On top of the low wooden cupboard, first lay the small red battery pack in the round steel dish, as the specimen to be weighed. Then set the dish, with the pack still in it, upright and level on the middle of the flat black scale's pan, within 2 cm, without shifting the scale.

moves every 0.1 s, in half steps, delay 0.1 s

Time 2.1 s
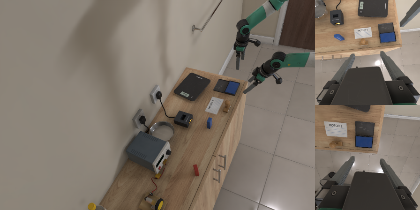C549 R573770536500600500548500588080e616665541 L572769489458588523548500588080e646689448

hold
B504503498
B514509494
B527517489
B539525484
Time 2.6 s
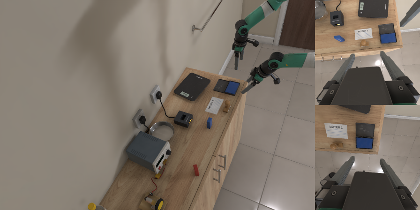C549 R569770537500600500549500587080e613665541 L568769489458588524549500587080e643689447

B546530481
B548531480
B545528481
B538524484
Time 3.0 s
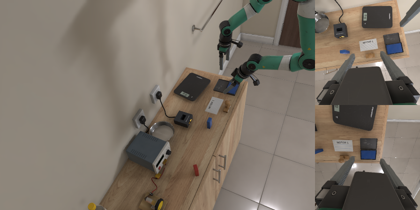C549 R548770540500600500554500584080e594665541 L544769493459588526554500584080e619689447

B526517489
B512508495
hold
hold
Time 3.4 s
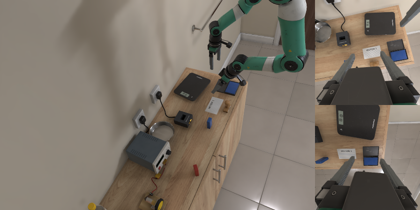C549 R538770542500600500556500583080e581665543 L533769495460588527556500583080e603689447

hold
hold
hold
R492500499501500504500 L501502482502494498500
R484500503499502508500e509512503 L501502459503484495500
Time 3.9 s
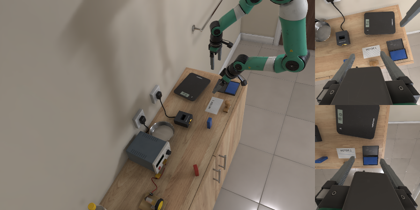C549 R539770542500600500556500583080e582665543 L533769495460588527556500583080e604689447

R471504517501506516500e528530509 L495500426509468492500
R462506537500510522500e544548519 L483494403515456493500
R457502554501514530500e559558524 L459484391520448501500
R456496562502516534500e563556526 L438472387520446511500
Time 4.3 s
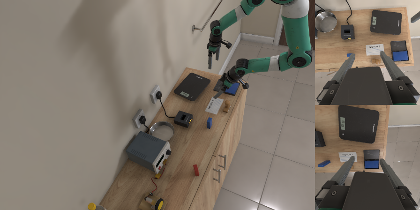C549 R534770545492600501558504581080e585670544 L532769484460588525542493590080e610688453

R459486568503516538500 L418462378516448522500
R464476573503518540500 L412456367509452527500
R475464577505518540500 L416452356503458530500
R483456578507518539500 L427450350497462531500
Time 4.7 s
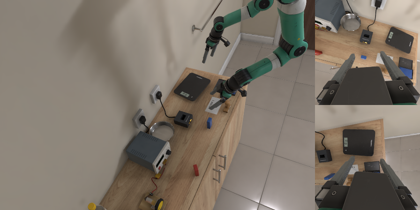C549 R527768557471596504564517575080e597679548 L519763463444580520513485598080e606689469

R495446576509518539500 L440448344491466530500
R503438573508518537500 L452446342489468528500
R512432567508518535500 L466444339484470527500
R517428562510516533500 L478440337484472525500
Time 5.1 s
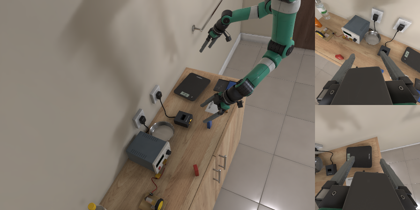C549 R525759571450586512567529569080e612687550 L507754436428569505495487599080e595691471

R524428557509516531500 L493440341481474522500
R525428550509514529500 L502440347481476520500
R523442539508512521500 L507452379482480515500
R517458526507508515500 L509464413488486510500
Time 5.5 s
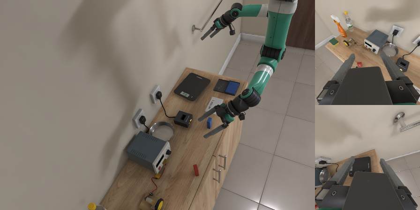C549 R529746581436574522566539564080e626691548 L505743408419557486480495598080e587692466

R508476513 L506480452493492505500
R503490506
L501498494498498500500
hold
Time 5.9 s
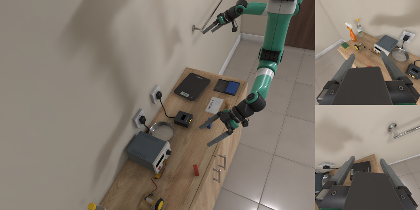C549 R531740584432569526566541563080e630692547 L506738396417552478474499597080e585692462

R500500500
hold
R500504500 L500504500
R500512500e502512500 L500512500e500512500
R500522500e502524500 L500524500e500524500
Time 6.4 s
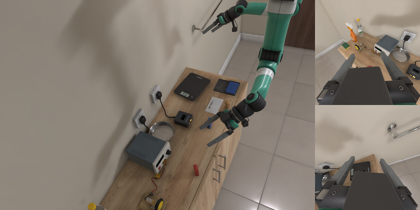C549 R532740584432569526566541563080e630692547 L506738396417552478474500596080e585692462

R500534500e502538500 L500534500e500538502
R500544500e500546500 L500544500e500544500
R500556500e500550500 L500554500e500550500
R500562500e500552500 L500562500e500552498
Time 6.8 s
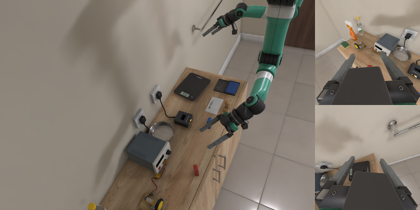C549 R532746584432569526566541563080e630697547 L506744396418552478474500596080e585698462

R500560500e500552500 L500560500e500552498
R500554500e500552500 L500554500e500552500
R500552500e500552500 L500554500e500552500
R500552500e500552500 L500554500e500552500
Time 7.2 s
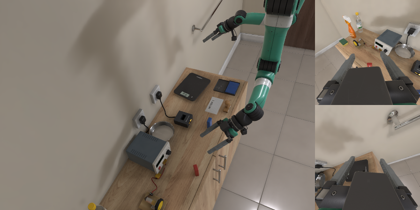C549 R532757584432569526566541563080e630707547 L506755396417552478474500596080e585707462

R500550500e502552500 L500550500e500552500
R500550500e500552500 L500548500e500552500
R500552500e500552500 L500550500e500552500
R500554500e500552500 L500554500e500552500
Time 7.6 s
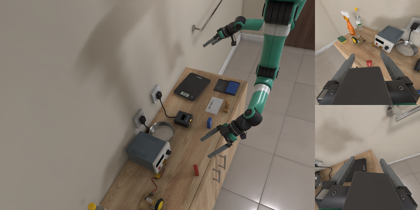C549 R531766584432569526566541563080e630716547 L506764396417552478474500596080e585717462

R500554500e500552500 L500554500e500552500
R500550500e502552500 L500550500e500552500
R500548500e502552500 L500550500e500552502
R500552500e500552500 L500552500e500552500
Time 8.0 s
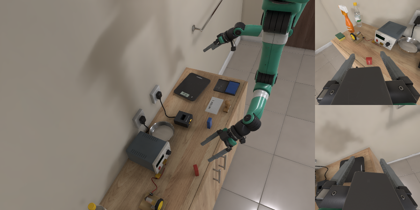C549 R532776584432569526566541563080e630726547 L506774396417552478474500596080e584726462

R500552500e500552500 L500552500e500552500
R500552500e500552500 L500552500e500552500
R500550500e500552500 L500552500e500552500
R500552500e500552500 L500552500e500552500
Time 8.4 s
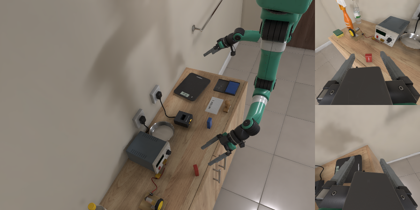C549 R532785584432569526566541563080e630735547 L506783396417552478474500596080e584736462

R500552500e500552500 L500552500e500552500
R500550500e500552500 L500550500e500552500
R500546500e502552500 L500544500e500552502
R500536500e502550500 L500536500e503548504
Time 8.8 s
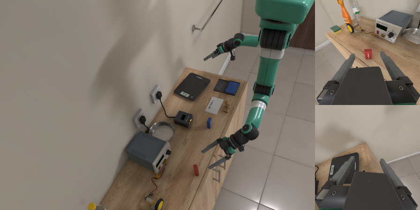C549 R532794584432569526566541563080e630744547 L506792396417552478474500596080e584745462

R500526500e502536500 L500524500e501534504
L500514500
hold
hold
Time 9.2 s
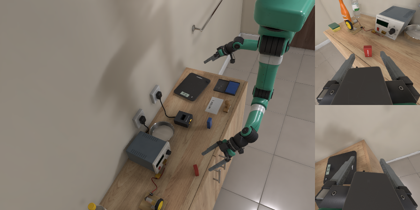C549 R532799584432569526566541563080e630751547 L506797396418552478474500596080e585752462

hold
hold
L489510498499500496500
L479522494501500494479
L464538490503500491500
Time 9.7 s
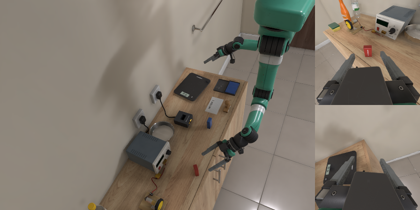C549 R532799584432569526566541563080e630751547 L506798396418552478474500596080e585752462

L453546488502500489500
L449548487503500491500
L453540488501500494500
L466530490
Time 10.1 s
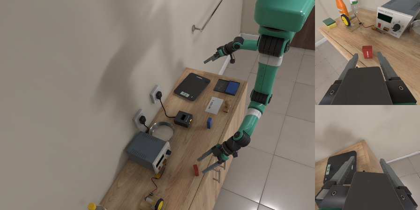C549 R531799584432569526566541563080e630751547 L498805394421557478474500597059e580752455

L479520494
L489510496
L496504499
hold
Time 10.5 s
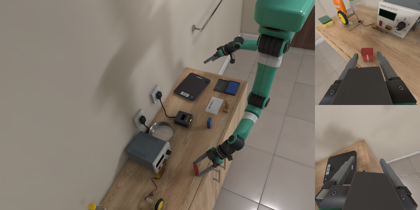C549 R531799584432569526566541563080e630751547 L493810393421558478474501597059e576751451

hold
L500500500500500500460
L500500500500500500460
L500500500500500500460
L500500500500500500460
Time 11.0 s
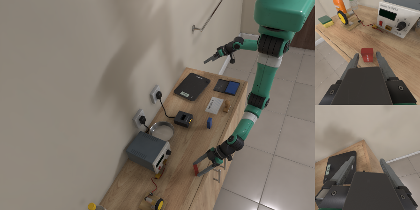C549 R531799584432569526566541563080e630751547 L493810393421558478474501596046e576751450

L500500500500500500464
hold
L500490500
L500474500497502505500
L497442505487506508500
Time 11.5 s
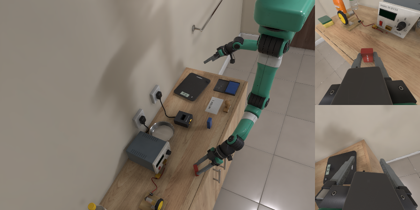C549 R531799584432569526566541563080e630751547 L493809393422558478474500596035e576751451

L490406512473514511500
L480392528454526506500
L467400546437538499500
L458426562423544491500
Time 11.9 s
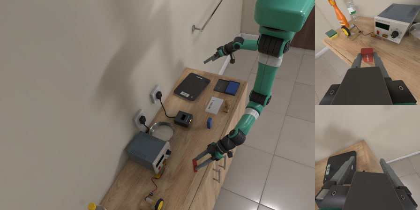C549 R532799584432569526566541563080e630751547 L491796395418551477481514597035e580752456

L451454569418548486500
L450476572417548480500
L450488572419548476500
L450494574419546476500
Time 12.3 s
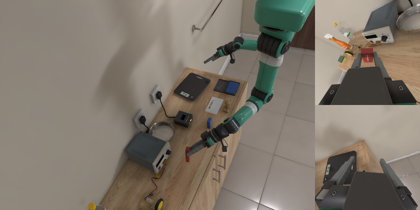C549 R532799584432569526566541563080e630751547 L483786406415547477510559580035e583752460

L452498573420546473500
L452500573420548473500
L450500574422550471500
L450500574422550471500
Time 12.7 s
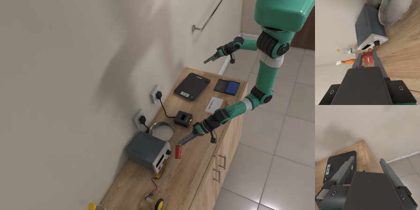C549 R532799584432569526566541563080e630751547 L475785420416549477539585535021e582752460

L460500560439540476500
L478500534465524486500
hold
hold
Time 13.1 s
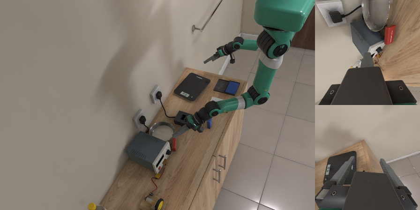C549 R531799585432569526566541563080e630751547 L467785431417552478555583489000e578752459

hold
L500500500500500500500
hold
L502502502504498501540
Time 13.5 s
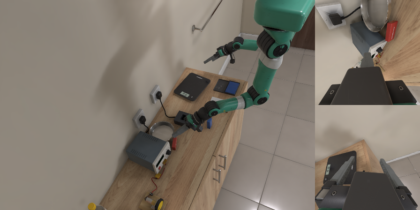C549 R531799584432569526566541563080e630751547 L467785431417552478555582487000e578752459

L505504503515494504540
L509510505534488506540
L516516507556480508540
L520522511573472510540
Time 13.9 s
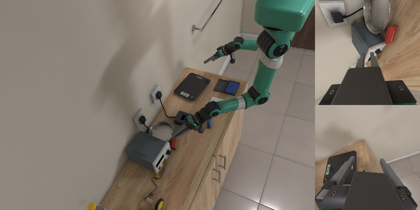C549 R531799584432569526566541563080e630751547 L468786431417553481554584501023e578752459

L524526512583468510540
L522530512585466508535
L522534512586466503500
L520536511585466499500
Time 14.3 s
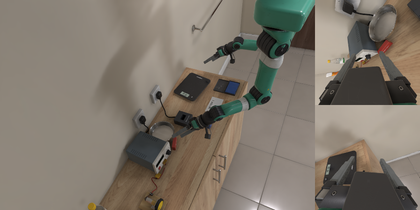C549 R532799584432569526566541563080e630751547 L473791433417555492544573552080e581752459

L518540511587464497500
L518542511584464495500
L516544511582464492500
L514542510571468490500
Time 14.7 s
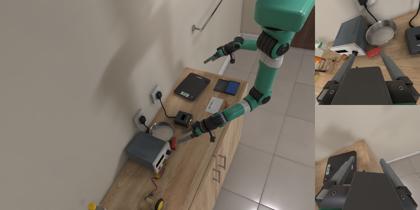C549 R531799584432569526566541563080e630751547 L476798435419558505529533590080e580752459

L509534507553474491500
L505522503535484494500
L502512502518492497500
hold
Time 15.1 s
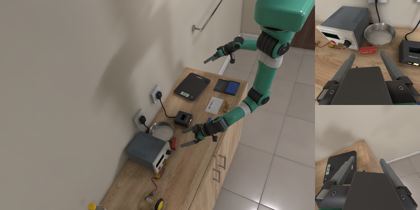C549 R531799584432569526566541563080e630751547 L478804436421560512516501599080e579752458

hold
hold
L492512501500500498500
L480526503
L463542507499500496500
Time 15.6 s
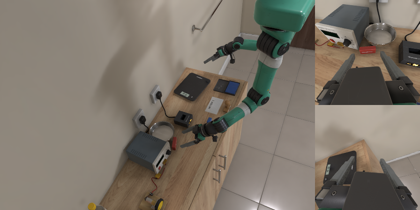C549 R532799584432569526566541563080e630751547 L477805436421560512515500599080e578752457

L452550506
L450550507498498498500
L456542506
L467530506
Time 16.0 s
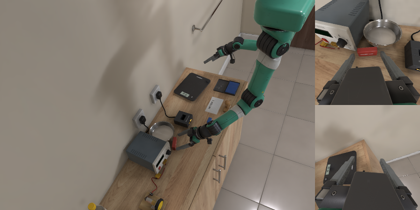C549 R531799584432569526566541563080e630751547 L470813438422561512515500599080e569750453

L478520502500500498500
hold
L496506501
hold
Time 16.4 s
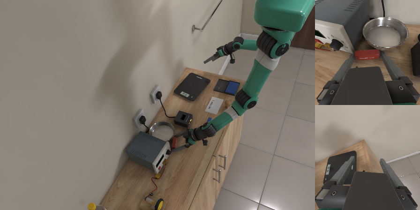C549 R531799584432569526566541563080e630751547 L465817438422561511514500599080e562748451

hold
hold
L500500498500500500460
L500498500500500500460
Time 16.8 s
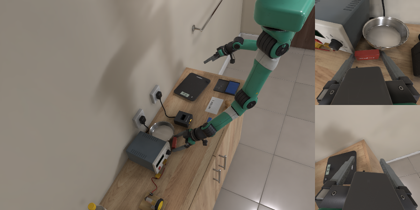C549 R531799584432569526566541563080e630751547 L465817439422562511514500599080e562748451

L500498500500500500460
L500500500500500500490
L500498500500500500490
L502490500500500500490
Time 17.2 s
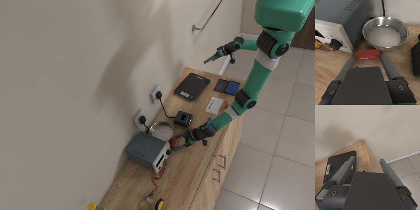C549 R532799584432569526566541563080e630751547 L465817439422562511514500599069e562748451

L504476501500500502500
L507454505
L508432509
L503414518501500504500
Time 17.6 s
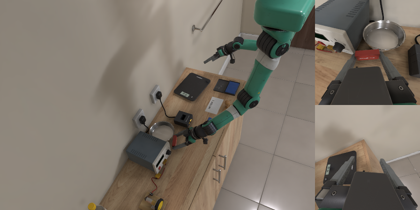C549 R531799584432569526566541563080e630751547 L466812439422561511514500599069e565749453

L492412526501502506500
L469432542
L445458556501504504500
L426480564501504504500
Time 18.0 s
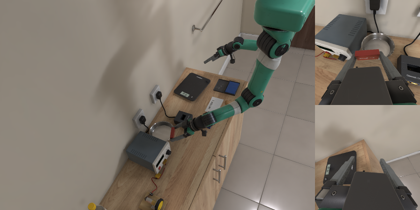C549 R532799584432569526566541563080e630751547 L463798444421560512515500599069e570750456

L420494563500506502500
L424510552
L434522542500504498500
L458530526
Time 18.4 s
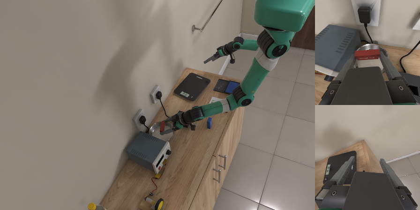C549 R531799584432569526566541563080e630751547 L449798455420559514517500598069e559748456

L482530513499502496500
L496520503
hold
hold
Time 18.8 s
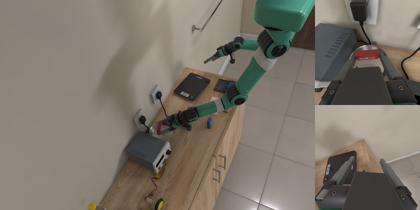C549 R532799584432569526566541563080e630751547 L446802458421560515519500598069e551744456

hold
L500518500
L500536500500500498500
L498550502
L498552500499500496500
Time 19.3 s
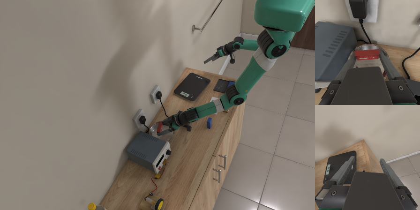C549 R532799584432569526566541563080e630751547 L445805458422560515519500598069e550744456

L500542500
L502530498
hold
hold
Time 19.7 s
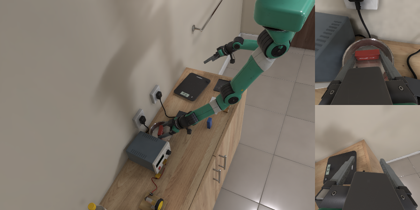C549 R531799584432569526566541563080e630751547 L445813458423561515519500598069e543740455

hold
hold
L500502500500500500514
hold
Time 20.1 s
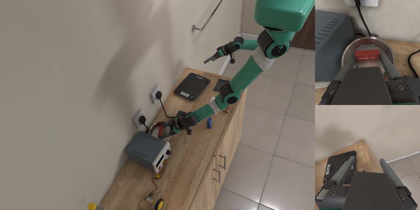C549 R531799584432569526566541563080e630751547 L445814458423562515519500598069e542739455

hold
L500500500
L502492502
L504478501
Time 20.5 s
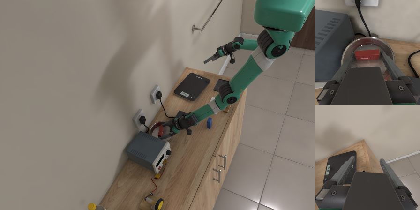C549 R531799584432569526566541563080e630751547 L445814458423562515519500598080e542739455

L510460498502498502500
L515440491504492501500
L523442482508480501500
L527462471514464500500
